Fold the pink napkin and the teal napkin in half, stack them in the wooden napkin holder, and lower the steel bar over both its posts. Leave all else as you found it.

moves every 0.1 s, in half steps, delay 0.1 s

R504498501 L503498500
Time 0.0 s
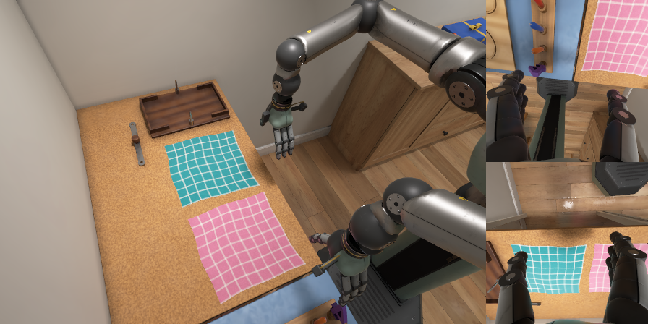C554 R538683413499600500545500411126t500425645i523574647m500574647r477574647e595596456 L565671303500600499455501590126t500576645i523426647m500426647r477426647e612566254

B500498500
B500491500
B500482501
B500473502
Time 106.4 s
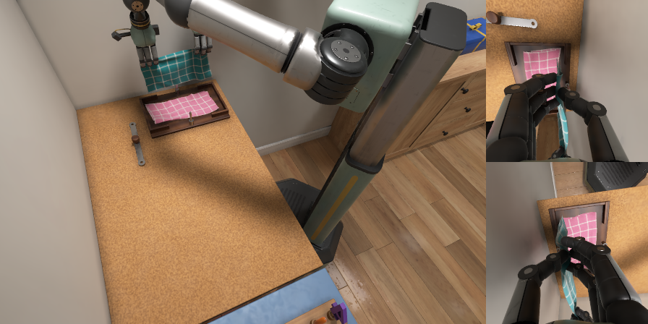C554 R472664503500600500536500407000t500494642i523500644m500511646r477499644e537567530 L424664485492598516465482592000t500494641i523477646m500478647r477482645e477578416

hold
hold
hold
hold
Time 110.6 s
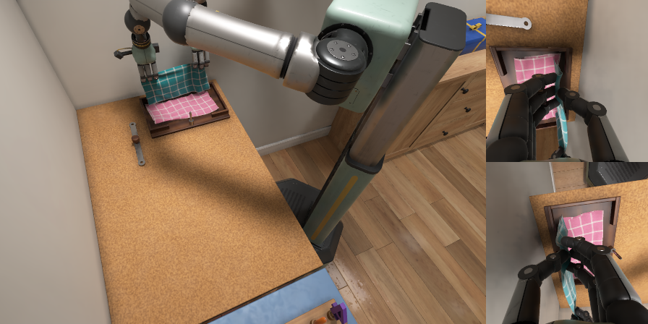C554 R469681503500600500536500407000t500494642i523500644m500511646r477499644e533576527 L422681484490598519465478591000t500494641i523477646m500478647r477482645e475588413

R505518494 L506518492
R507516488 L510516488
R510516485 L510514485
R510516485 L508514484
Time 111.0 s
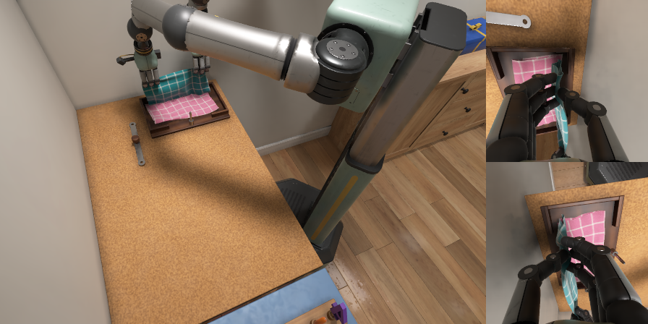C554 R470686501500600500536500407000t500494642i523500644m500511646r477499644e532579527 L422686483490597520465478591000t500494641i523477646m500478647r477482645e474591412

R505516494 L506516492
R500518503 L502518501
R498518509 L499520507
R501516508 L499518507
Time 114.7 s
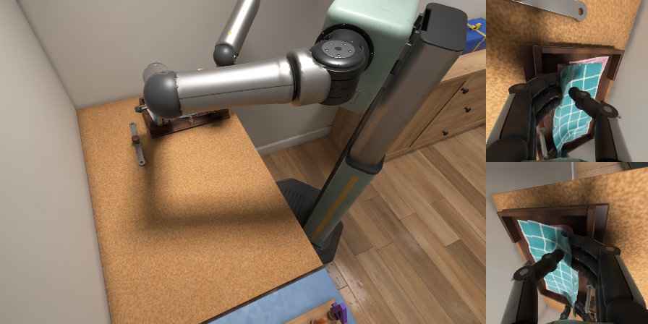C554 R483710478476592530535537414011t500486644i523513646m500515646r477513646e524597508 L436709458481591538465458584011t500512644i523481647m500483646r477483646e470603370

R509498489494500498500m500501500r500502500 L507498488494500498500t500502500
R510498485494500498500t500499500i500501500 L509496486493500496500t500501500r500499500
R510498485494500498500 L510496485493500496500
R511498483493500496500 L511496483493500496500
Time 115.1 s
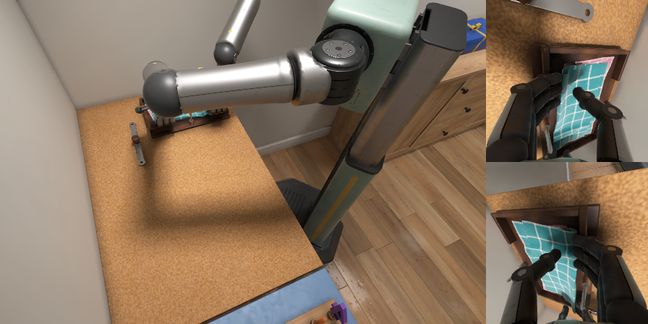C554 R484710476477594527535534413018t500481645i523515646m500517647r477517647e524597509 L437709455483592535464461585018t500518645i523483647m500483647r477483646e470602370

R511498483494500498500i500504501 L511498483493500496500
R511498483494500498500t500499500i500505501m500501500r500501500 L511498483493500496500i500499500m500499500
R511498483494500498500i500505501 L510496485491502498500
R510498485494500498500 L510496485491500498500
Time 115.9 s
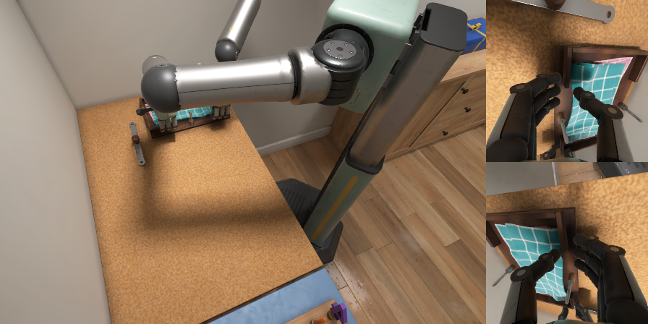C554 R488709468482597517537523410020t500480645i523519647m500518647r477518647e525598510 L441708447489597523462475589020t500519645i523482647m500482647r477482646e469599370

R513442482489500491500t500496500i500504500m500504500r500504500e504462514 L513444482487500494500t500504500i500496500m500496500r500496500e495460512
R511434483488500490500t500499500i500501500m500501500r500501500 L514436483487500494500t500501500i500499500m500499500r500499500
R510436485491500490500t500496500i500504500m500505500r500505500 L510438485487500494500t500504500i500495500m500495500r500495500
R509446486492500491500t500493500i500506500m500507500r500507500 L509448489489500494500t500507500i500493500m500493500r500493500
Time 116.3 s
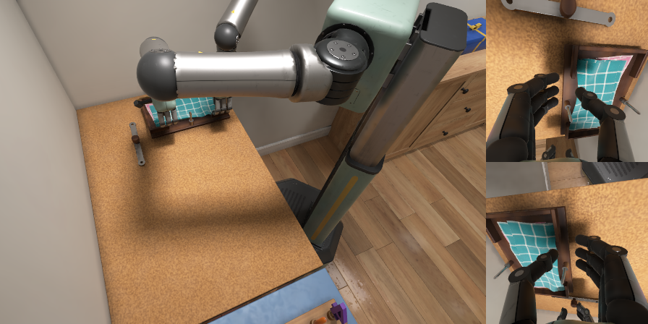C554 R490696463489599509538513408026t500477645i523522647m500521647r477521647e526590514 L443696443493599514462484591026t500522645i523479647m500479647r477479646e469591370

R506466492495500493500 L506468492493500496500
R504484498 L504486495
hold
hold
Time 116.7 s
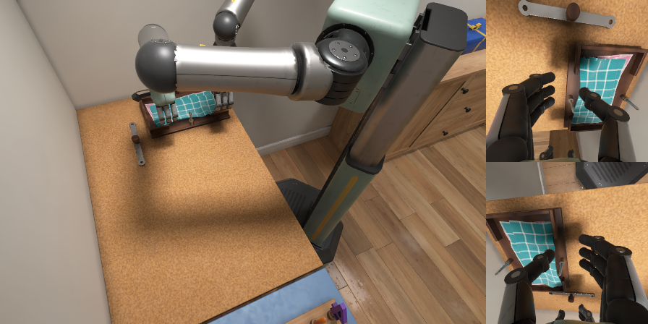C554 R491690462493600507539509408039t500471645i523527647m500528647r477528647e526587515 L444690441495599510461489592039t500529645i523472647m500473647r477473647e469587371

hold
Lr500499500
Lt500507502i500489502m500493502r500490502
Lt500522505i500469502m500478504r500469503
Lt500537502i500439491m500465502r500439491
Lt500537499i500444486m500462498r500443486
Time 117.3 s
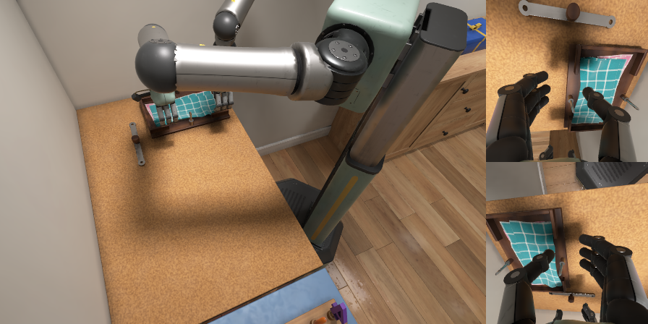C554 R491690462493600507539509408039t500471645i523527647m500528647r477528647e526587515 L444690441495599510461489592062t500540648i523454650m500460650r477454650e469587371

Lt500530496i500461485m500472496r500461485
Li500483490r500483490
Lt500509497i500490493r500489492
Lt500504498i500491493r500491493
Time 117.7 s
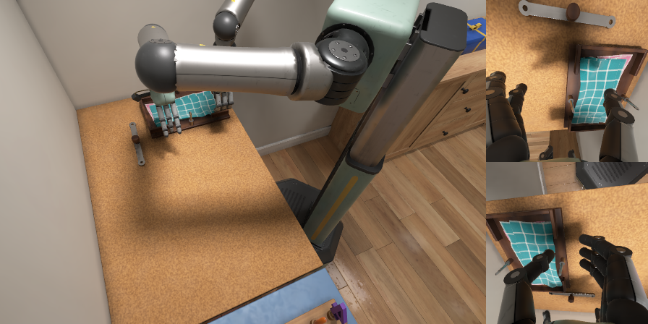C554 R491690462493600507539509408039t500471645i523527647m500528647r477528647e526587515 L444690441495599509461489592126t500573646i523405635m500427647r477405635e469587371

R503496500 L500496500t500500499m500501500
R507480504498494499500 L487496497498500499500t500497499m500505499
R513464506497488497500e508462512 L472496493t500497501i500500499m500506502r500501500
R516456508498486496500 L465498492496502499500t500500499i500500499m500499500r500501500
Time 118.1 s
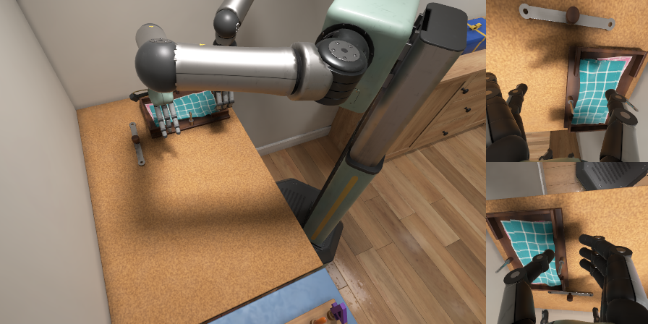C554 R492688462493600506541508409039t500471645i523527647m500528647r477528647e527586516 L442690441496600509461490592125t500572645i523398629m500430647r477397629e469587372

R516456506500484497500 L464498491496502499500t500498500m500500499
R516456506498484496500 L464496491t500494500m500504499r500498499
R515456507498486496500e513460513 L464496491497500497500t500491500i500499500m500509499
R515456507498486496500e514458512 L465498489t500489500m500510500
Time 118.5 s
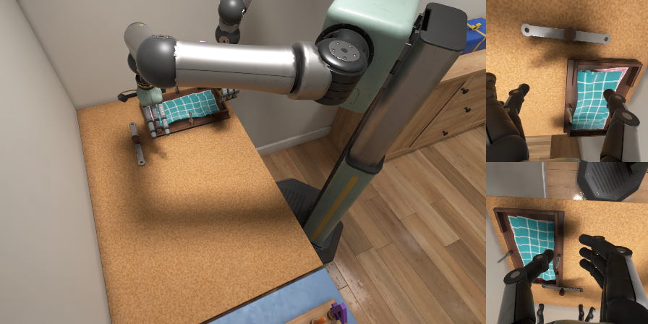C554 R495678463495600504552506415039t500471645i523527647m500528647r477528647e529577519 L433690438497600507462493592118t500569645i523398629m500433647r477397629e469587375

R516456506498486496500e514466512 L466498490496500499500t500491500m500511500
R518458507498486496500 L465498489t500493500m500511500
R516456508497486497500 L465496492496502499500t500495500m500511500
R518458507497486497500 L465498492t500495499m500511499
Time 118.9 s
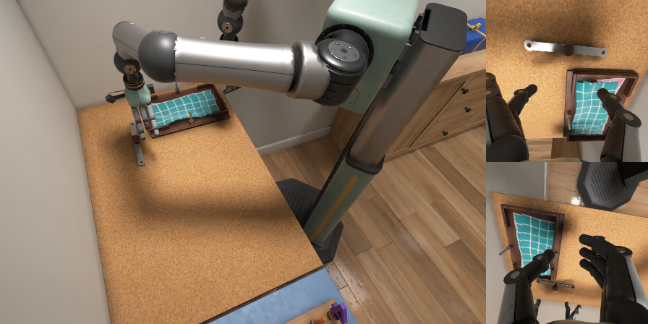C554 R498669464497600502561503421039t500471645i523527647m500528647r477528647e532569521 L425690436499600504462496592095t500559646i523397629m500446647r477397629e469587379

R515458507498486499500 L465500492497500500500t500494499m500510500
R513462506500486497500 L469504490497500500500t500493499m500510500
R512466505500488497500e513468500 L475510492496500499500t500492499m500505500
R512472502498490499500e513468500 L478518492t500491500m500505500
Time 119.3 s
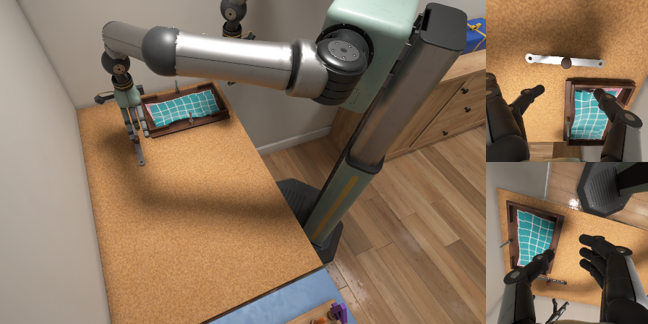C554 R501661466499600501569501427039t500471645i523527647m500528647r477528647e535564524 L417691434500600502463498593077t500552645i523397629m500457647r477397629e469588386

R510478503498494499500 L483524496t500491500m500506500
R507486504498496499500 L493534496t500491500m500509500
R506492502 L498536499500502500500t500491500m500505500
L500524500t500491500m500505500
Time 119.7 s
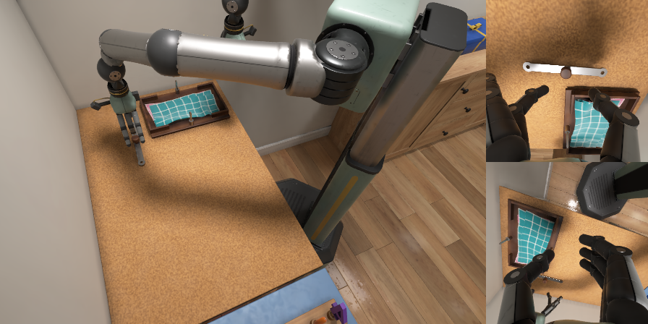C554 R502657466500600500572500431039t500471645i523527647m500528647r477528647e538559525 L413697433500600501463500593061t500543645i523397629m500465647r477397629e469593392

L502508501t500490500m500505500
Lt500498500i500501501m500506499r500501501
Lt500499500i500500499m500501500r500501500
Lt500498500i500500499m500501500
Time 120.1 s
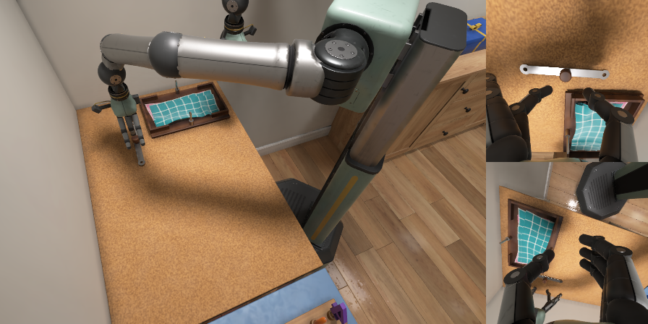C554 R502657466500600500572500431039t500471645i523527647m500528647r477528647e538558525 L413700433500600501463500593048t500535645i523398629m500470646r477397629e469596393

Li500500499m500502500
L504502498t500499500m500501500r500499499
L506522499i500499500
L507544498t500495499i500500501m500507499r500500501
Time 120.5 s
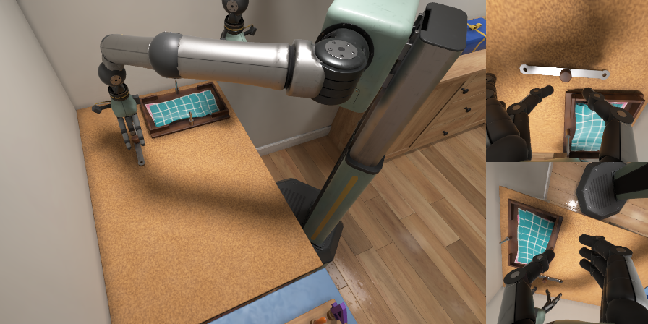C554 R502657466500600500572500431039t500471645i523527647m500528647r477528647e538558525 L413701433500600501463499593046t500534645i523398629m500471646r477398629e469596393

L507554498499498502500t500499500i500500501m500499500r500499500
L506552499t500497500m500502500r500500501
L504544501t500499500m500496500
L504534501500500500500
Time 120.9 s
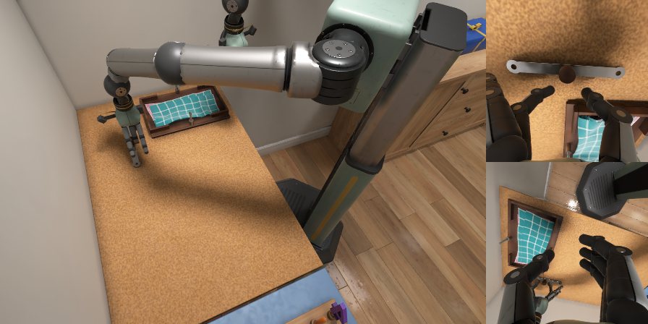C554 R502657466500600500572500431039t500471645i523527647m500528647r477528647e538558525 L414712433500600500463500593042t500532645i523397629m500473646r477397629e471603396

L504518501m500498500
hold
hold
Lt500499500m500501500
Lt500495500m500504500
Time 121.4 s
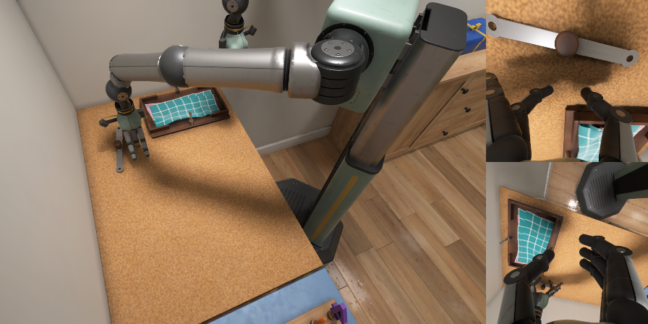C554 R502657466500600500572500431039t500471645i523527647m500528647r477528647e538558525 L414716433500600500463500593044t500532645i523398630m500470646r477398629e472608400

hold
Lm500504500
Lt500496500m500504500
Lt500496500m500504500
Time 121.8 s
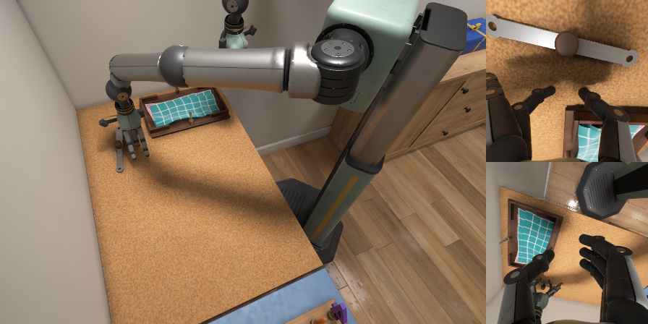C554 R502657466500600500572500431039t500471645i523527647m500528647r477528647e538558525 L414716433500600500463500593035t500527645i523398630m500474646r477398629e472608400

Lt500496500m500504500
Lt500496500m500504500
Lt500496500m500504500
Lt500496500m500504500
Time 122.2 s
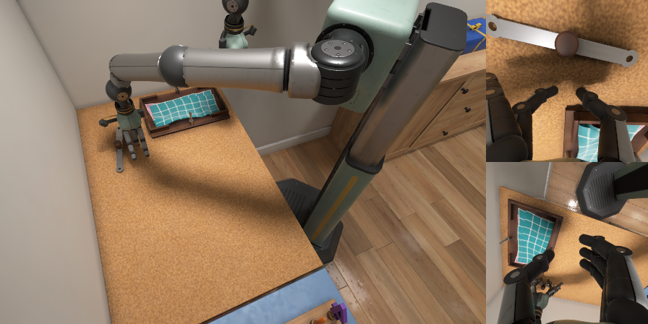C554 R502657466500600500572500431039t500471645i523527647m500528647r477528647e538558525 L414716433500600500463500593026t500523645i523398630m500479646r477398629e472608400

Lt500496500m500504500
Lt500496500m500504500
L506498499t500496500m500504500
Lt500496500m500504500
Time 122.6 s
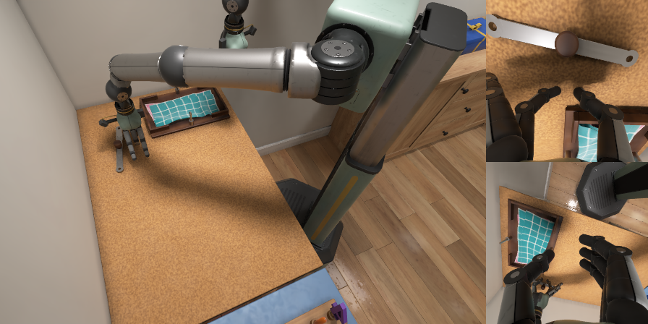C554 R502657466500600500572500431039t500471645i523527647m500528647r477528647e538558525 L414716433500600500463500593018t500519645i523398630m500483646r477398629e472608400

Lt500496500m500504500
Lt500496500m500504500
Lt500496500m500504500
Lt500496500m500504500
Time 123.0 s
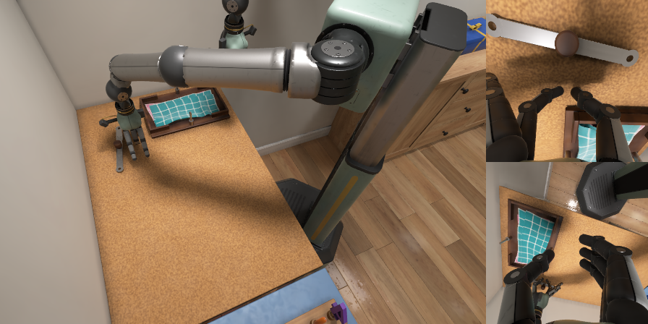C554 R502657466500600500572500431039t500471645i523527647m500528647r477528647e538558525 L414716433500600500463500593009t500515645i523398630m500488646r477398629e472608399

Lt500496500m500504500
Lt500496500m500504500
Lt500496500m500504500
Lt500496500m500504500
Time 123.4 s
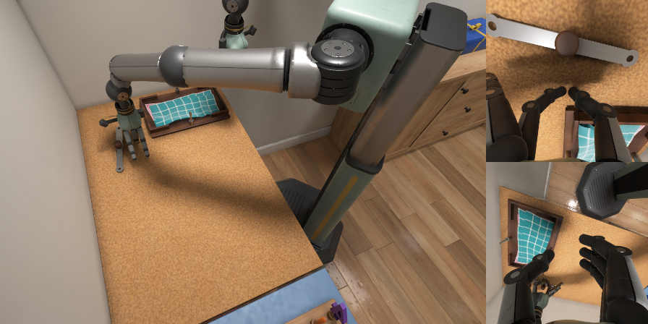C554 R502657466500600500572500431039t500471645i523527647m500528647r477528647e538558525 L414716433500600500463500593001t500510645i523398630m500492646r477398629e472608399

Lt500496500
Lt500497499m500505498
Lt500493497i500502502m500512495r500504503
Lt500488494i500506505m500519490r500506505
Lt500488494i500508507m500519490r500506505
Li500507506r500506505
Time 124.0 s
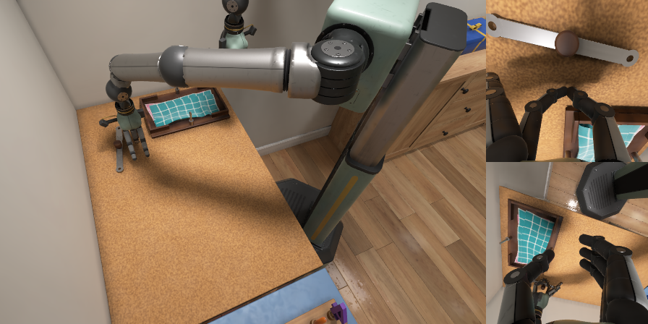C554 R502657466500600500572500431039t500471645i523527647m500528647r477528647e538558525 L414716433500600500463500593000t500508644i523401632m500495646r477402633e472608399

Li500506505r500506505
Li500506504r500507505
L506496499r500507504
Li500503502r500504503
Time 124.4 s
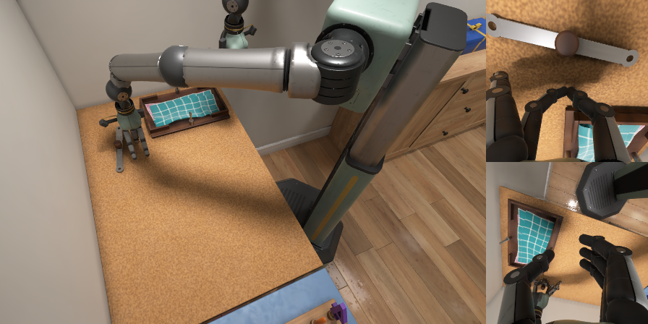C554 R502657466500600500572500431039t500471645i523527647m500528647r477528647e538558525 L414716433500600500463500593000t500507644i523409639m500495646r477409638e472608399

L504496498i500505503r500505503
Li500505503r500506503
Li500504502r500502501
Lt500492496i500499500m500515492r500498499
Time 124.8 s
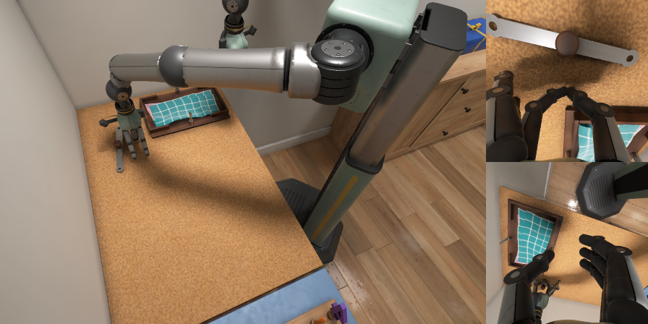C554 R502657466500600500572500431039t500471645i523527647m500528647r477528647e538558525 L414716433500600500463500593000t500507644i523415642m500495646r477416643e472607399

L504496498t500505499i500492495m500499497r500490494
L503496497t500519501i500488492m500481501r500485489
L500496497500502503500t500520501m500474501r500487490
L497496497499502504500t500521501i500493494r500490492
L495494496499502504500i500495496
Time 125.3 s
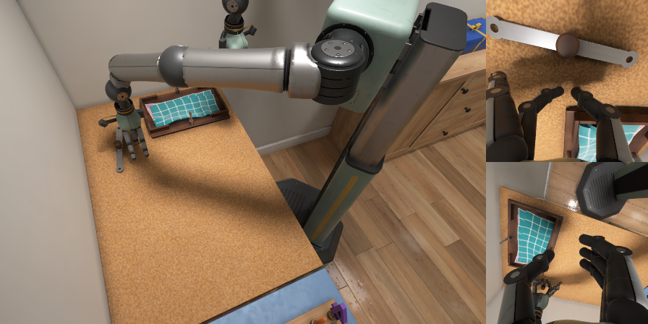C554 R502657466500600500572500431039t500471645i523527647m500528647r477528647e538558525 L413716433500600500463500593019t500519645i523405636m500482646r477403634e472607399

L494494495499504504500i500496497
L491496492498504506500i500493494r500499499
L489496491498504506500i500496496
L489494491499504507500i500496497
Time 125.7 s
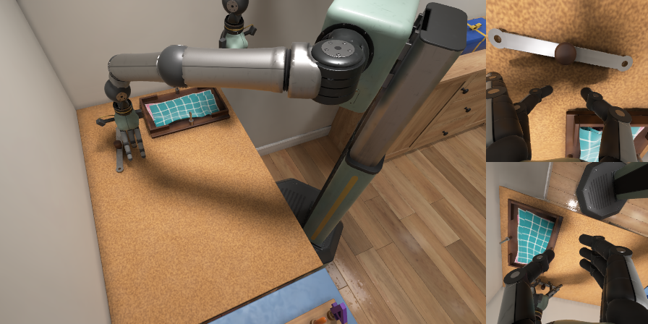C554 R502657466500600500572500431039t500471645i523527647m500528647r477528647e538558525 L411715431496600499465500594045t500532645i523401632m500469647r477397629e471607398

L485494490498504509500
L483496489497506510500
L481498489497506510500
L479500488497506510500
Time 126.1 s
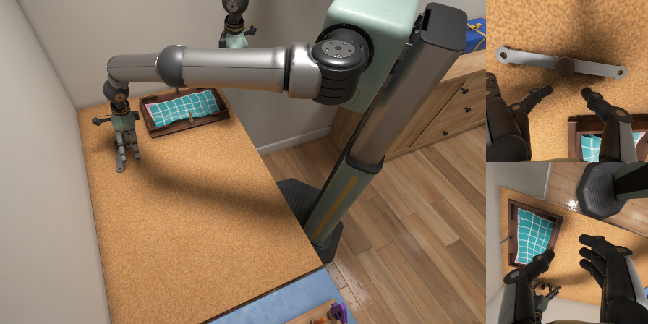C554 R502657466500600500572500431039t500471645i523527647m500528647r477528647e538558525 L407715429490599498469499595046t500532645i523398629m500469647r477399630e471606397

L481502489497506510500
L481502489497506510500e506520508
L485500490498506509500e503522505
L492500494498504506500e505518507
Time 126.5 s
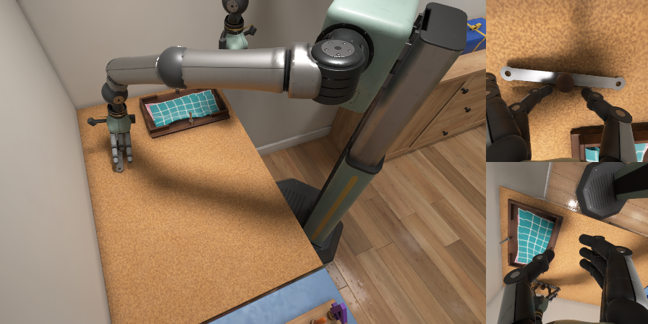C554 R502657466500600500572500431039t500471645i523527647m500528647r477528647e538558525 L401716427483598496474500596046t500532645i523398629m500469647r477399630e471608397

L498498496e505512509
hold
hold
hold
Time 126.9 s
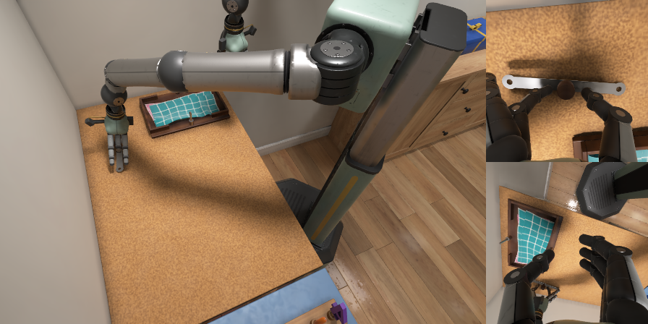C554 R502657466500600500572500431039t500471645i523527647m500528647r477528647e538558525 L399716426480598495475500597046t500532645i523398629m500469647r477399630e472609397

L503498497t500499500m500501500
L499498494t500496499i500502501m500507499r500500499
Lt500498500i500499500m500502500r500499499
Lt500495500m500504500
Lt500495500m500504500r500497497
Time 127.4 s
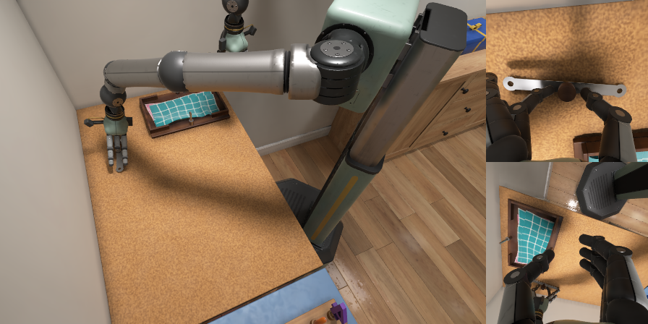C554 R502657466500600500572500431039t500471645i523527647m500528647r477528647e538558525 L399716425481598495475500597041t500531645i523399630m500472646r477400631e472610397

Lm500505500
Lt500495500m500505500
Lt500495500m500505500
Lt500495500m500505500
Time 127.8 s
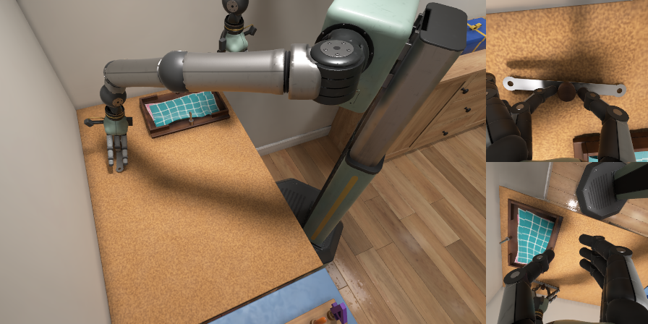C554 R502657466500600500572500431039t500471645i523527647m500528647r477528647e538558525 L399716425480598495475500597031t500526645i523397629m500477646r477401632e472610397

Lt500495500m500505500
L504496501t500495500m500499500
Lt500498500i500501501m500504499
Lt500494498i500504503m500512496r500498499
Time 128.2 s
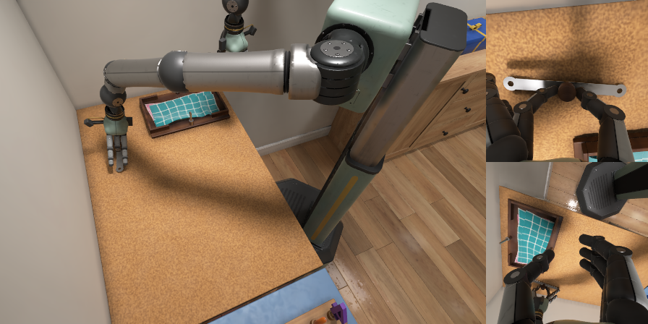C554 R502657466500600500572500431039t500471645i523527647m500528647r477528647e538558525 L399716425480598495475500597025t500522645i523397629m500479647r477401633e472610397

Lt500490496i500506505m500521492r500502501
Lt500489495i500506505m500522491r500505504
Lt500488496i500506505r500506505
L506490499i500506505m500521492r500506505
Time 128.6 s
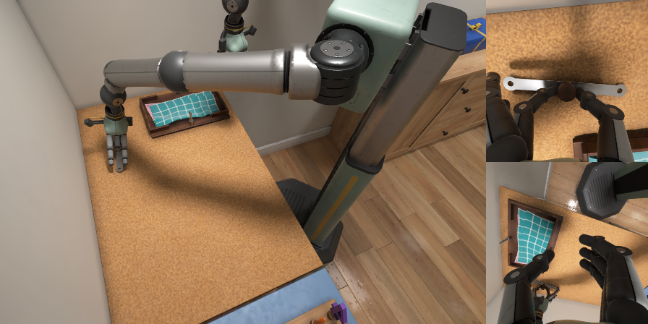C554 R502657466500600500572500431039t500471645i523527647m500528647r477528647e538558525 L399716425481598495475500597022t500520645i523402633m500481646r477403634e472610398

R507498501 L507468501t500488496i500507505r500507505
R511498499 L509444502i500507504r500505503
R515498497 L510432503i500507504m500520492r500503502
R518498497 L513426503i500507504r500503502
